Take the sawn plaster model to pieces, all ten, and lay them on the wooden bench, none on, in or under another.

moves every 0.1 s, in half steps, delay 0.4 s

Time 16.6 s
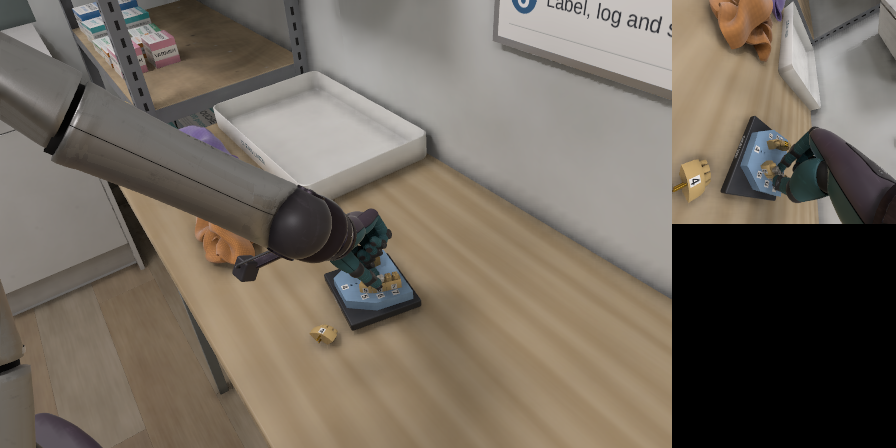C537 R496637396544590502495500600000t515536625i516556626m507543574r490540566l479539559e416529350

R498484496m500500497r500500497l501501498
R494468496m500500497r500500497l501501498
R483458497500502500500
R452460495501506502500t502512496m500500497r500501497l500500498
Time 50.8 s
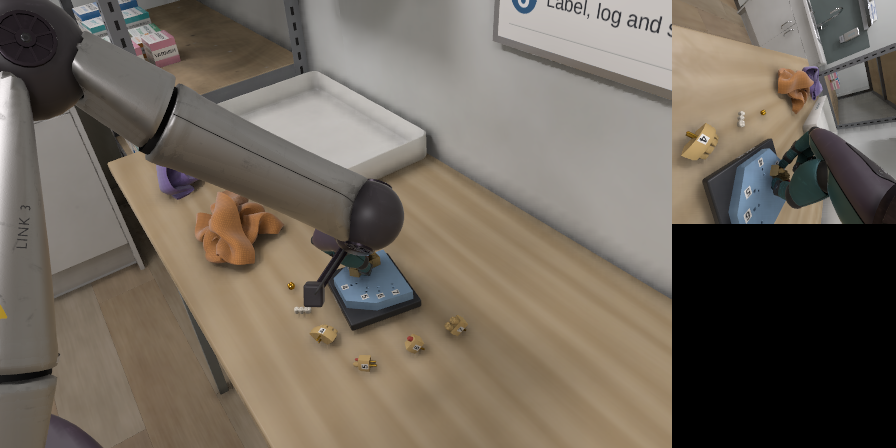C537 R490640405530589533427499568005t515532625i516560626m507543574r490540566l478540559e433535356

R500488496t501508498i501493498m500500497r500500497
R499470498m500500497r500500497l501501498
R497448503499502498500m500500497r500500497l500500498
R485442524503504497500m500500497r500500497l500500498
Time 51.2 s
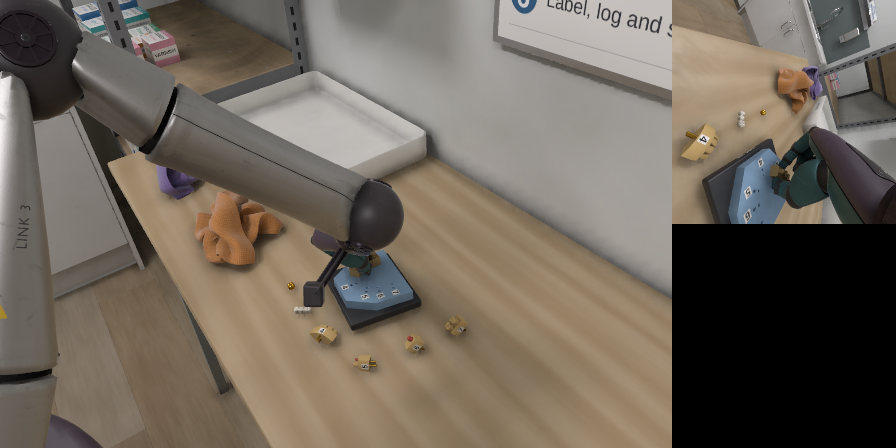C537 R490640405530589533427499568004t515533624i516559625m507543572r490540564l478540558e433535356

R463450560506510493500
R443472593508514490500m500500497r500501498l500501498e437492496
R432494616511516486500
R434526602511516486500
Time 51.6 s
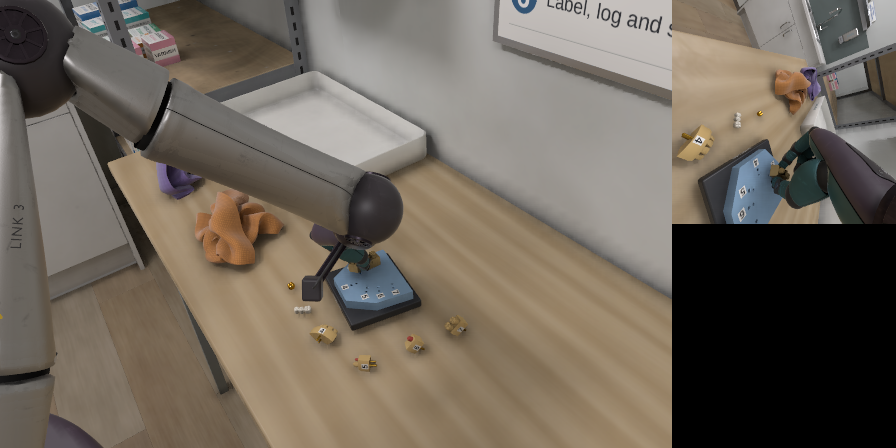C537 R490635405531589533427500569003t515533624i516559626m507544568r490540560l479540555e430532353

R446566570512516488500m500501499r500502499
R456586529510514489500
R461584496507510492500e477534537
R463564477e478524523
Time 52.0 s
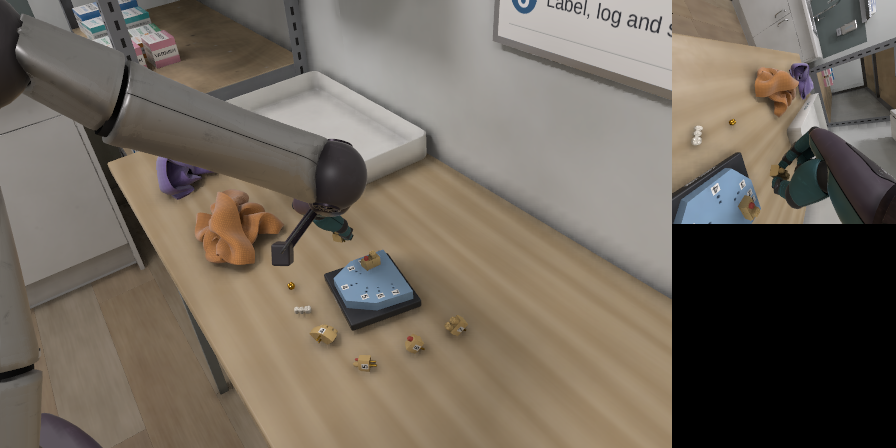C537 R482631420538586535432501573003t515533624i516559626m507544565r490540558l478541553e421532354

R465540470
R472522473
R481510482
R491504491
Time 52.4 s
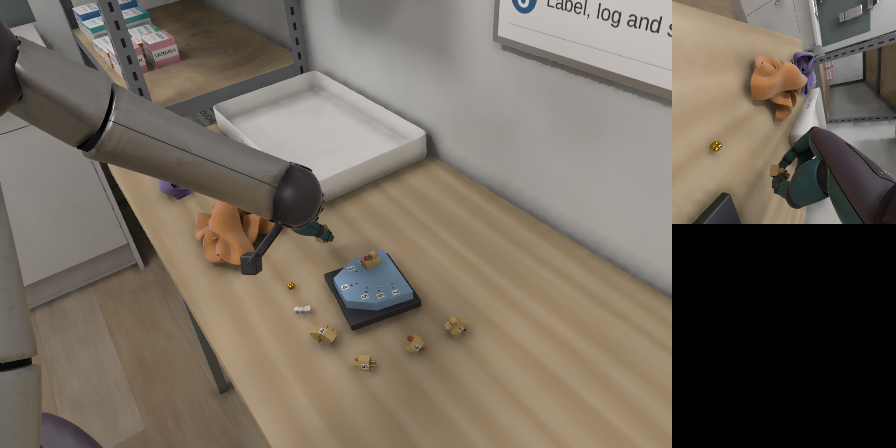C537 R475643426545582536438500578004t515533624i516559626m507545565r490542557l478541553e417537359

hold
hold
Rt501505499i501494498
Rt500502500i500498500
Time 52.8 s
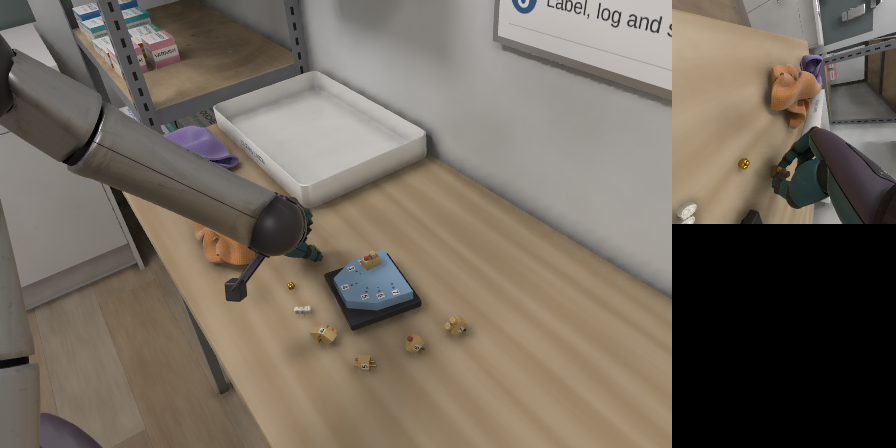C537 R471647422546581536438500578004t515534624i516559626m507545565r490542557l478541553e415537359

Rt500499500i500501500
Rt500497500i499503500
Rt500495500i499505500
Rt500495500i499507500m500500502r500499504l500500502
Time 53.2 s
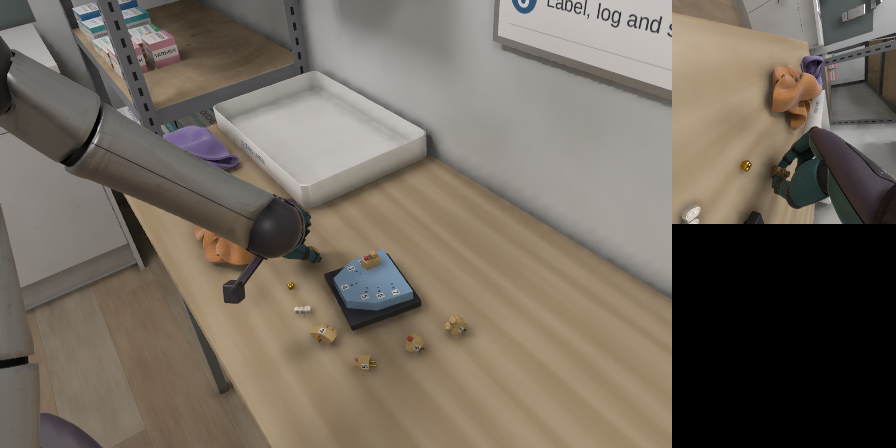C537 R471647422546581536438500578004t515533624i516559626m507545565r490542557l478541553e415537359

Rt500498500i500504500m500497504
Rm500498505l500498505
R499494498m499500503r500500502
R501474497m499500503r500500502l501499504
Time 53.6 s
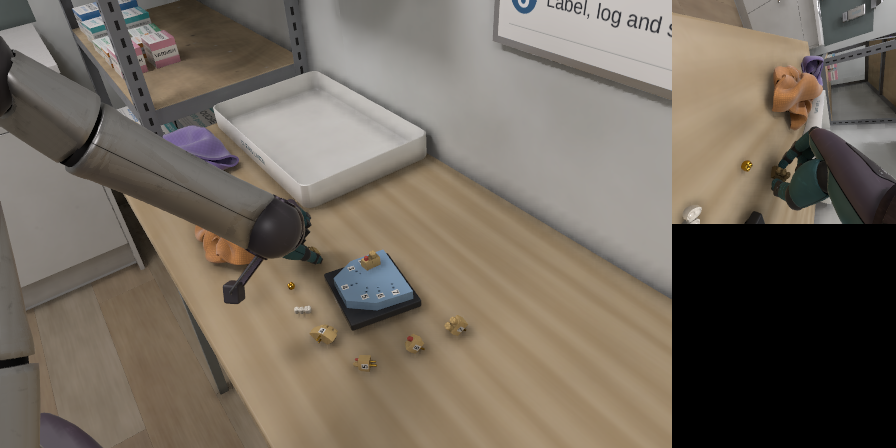C537 R471647422546581536438500578010t515529624i515563626m507545565r490542558l478541553e415537359

R503450497501502502500
R511420491498506505500m500500502r499500502
R525404482495510509500m500500502e505446434
R554416465492514510500r500500502e517456446
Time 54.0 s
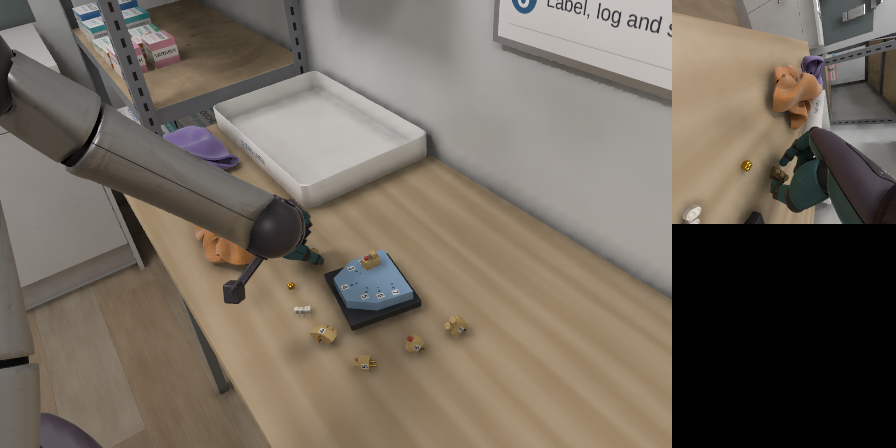C537 R471647422546581536438500578012t515528624i515566626m506543570r490541562l478539558e415536358

R584442447491516513500m500501502e531476471
R604470434491518513500r500499501e544494496
R608488432491516513500r500499501
R586506442493512510500
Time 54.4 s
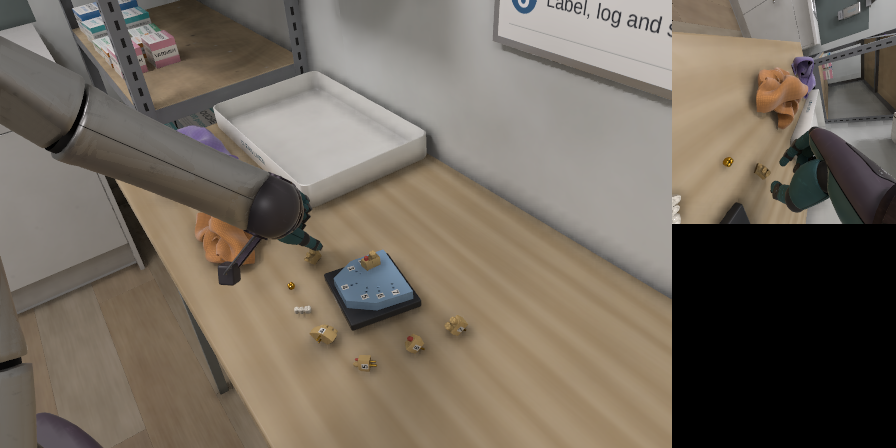C537 R473635421544583534440499580012t515528624i515567626m506542572r490541564l479539559e416529349

R558518459494508507500
R531518477
hold
R504504494
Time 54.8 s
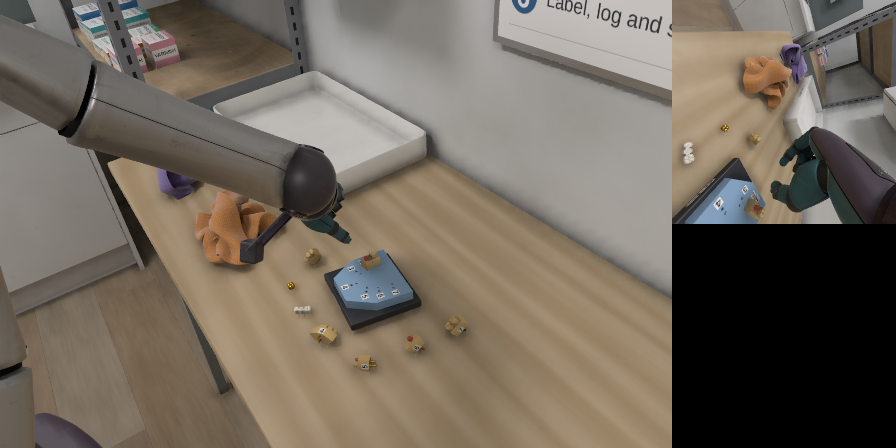C537 R488630411541588525448500585012t515528624i515567626m506543574r490540566l479539559e423528349

hold
hold
hold
R501514497
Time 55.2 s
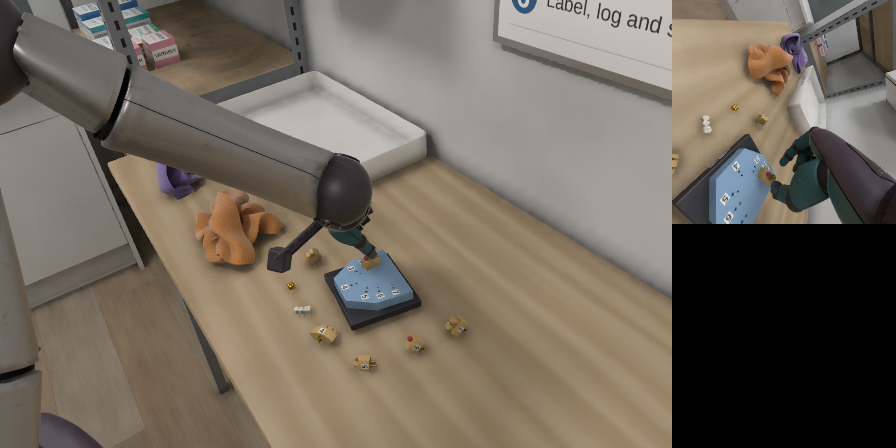C537 R493633408540589523450500587012t515528624i515567626m506543574r490540566l479539559e426530351

R501528497
R501538497
R499538498
R499528498
hold
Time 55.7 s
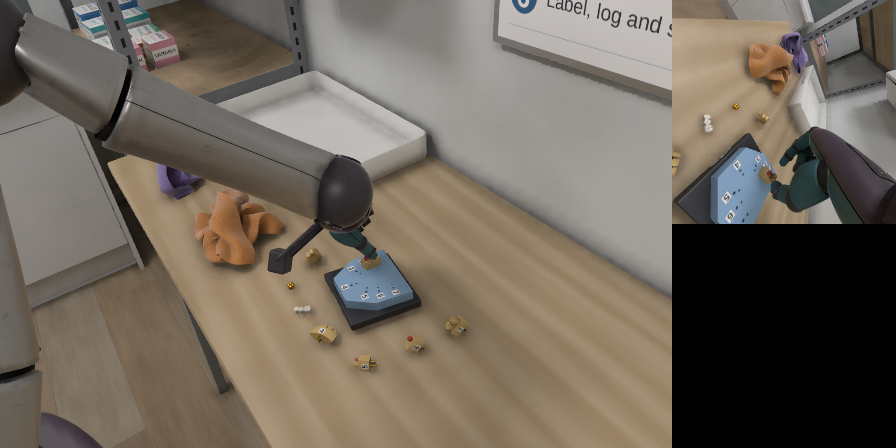C537 R493634408540589523450500587012t515528624i515567626m506543574r490540566l479539559e426531352

hold
hold
hold
Rt500505500i500494499
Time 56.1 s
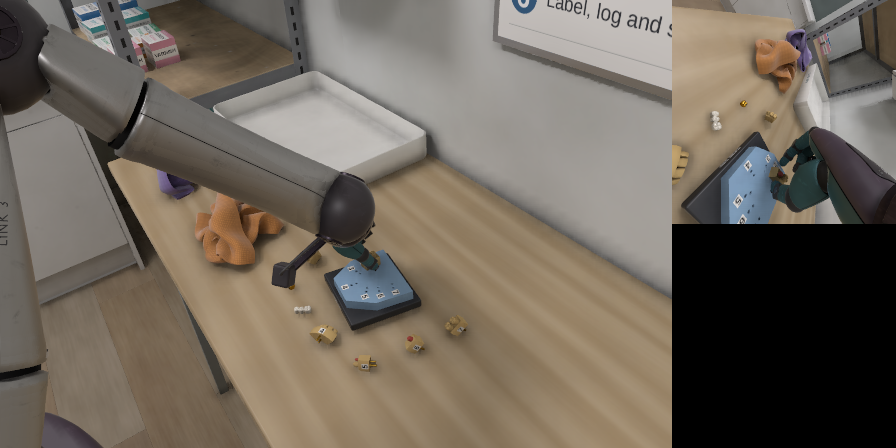C537 R493640408540589522450500587012t515528624i515567626m506543574r490540566l479539559e428533355

Ri500494500
Ri500494500
Rt500504500i501495500
Rt500504500i501493500
Rt500501500i500497499
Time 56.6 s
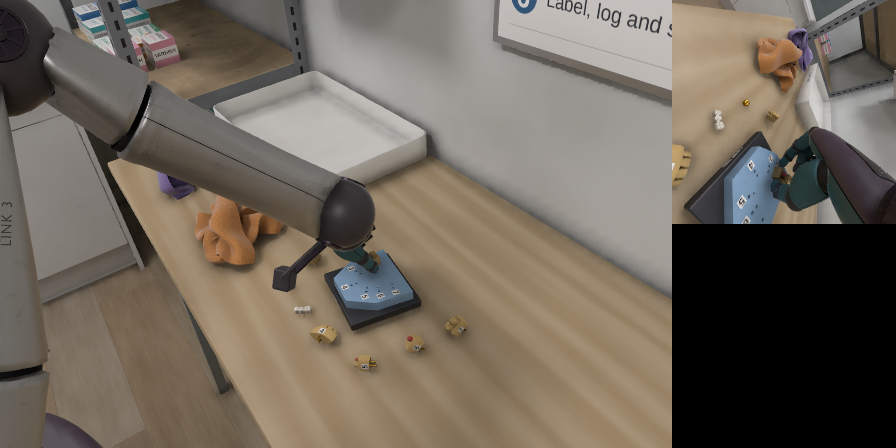C537 R493640408540589523450500587007t515531624i515562625m506543574r490540566l479539559e428533355

Rt501505498i501493497m500500499r500500499l500500499
Rt501506498m500500497r500500497l500500497
R500494496t501505499i501496499
R500486496t500504499m500500497r500500497l500500497
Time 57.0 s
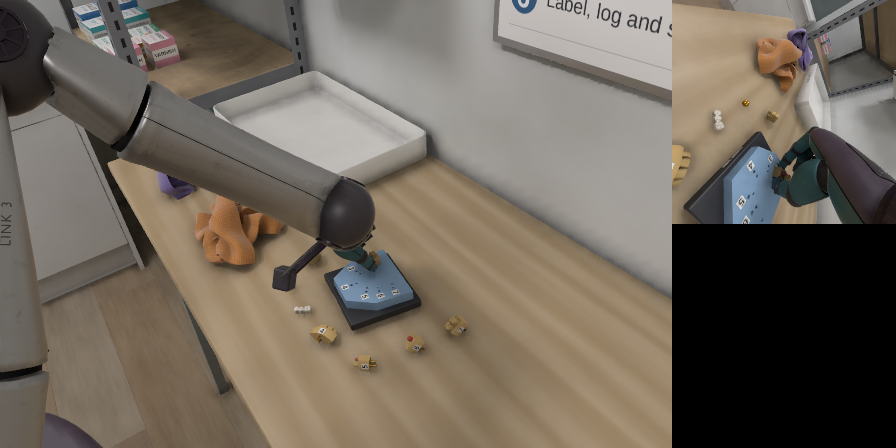C537 R493640408540589523450500587004t515532625i515559627m506543574r490540566l479539559e428533355

R499470498m500500497r500501498l500501498
R499448503502500499500r500501498
R500442529503502497500
R498450569505502491500
